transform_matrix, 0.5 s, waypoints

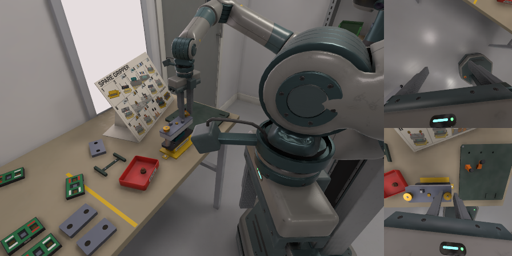R 572 -169 136, 0 -1 -100, -71 -71 0, 34. L 462 429 276, 0 0 -100, 0 -100 0, 128. Base. Camera 563 588 604, -2 -81 -59, -100 3 -1
right matrix: 0.707 -0.707 -0.001 0.572 -0.707 -0.707 -0.005 -0.169 0.003 0.005 -1.000 0.136; gripper: 0.034
left matrix: 1.000 0.001 -0.002 0.462 0.001 -1.000 -0.002 0.429 -0.002 0.002 -1.000 0.276; gripper: 0.128
base: 0.000 0.000 0.000

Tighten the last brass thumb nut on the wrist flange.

right matrix: 0.917 0.398 0.003 0.572 0.398 -0.917 -0.006 -0.168 0.000 0.007 -1.000 0.136
left matrix: 1.000 0.001 -0.001 0.462 0.001 -1.000 -0.001 0.429 -0.001 0.001 -1.000 0.276
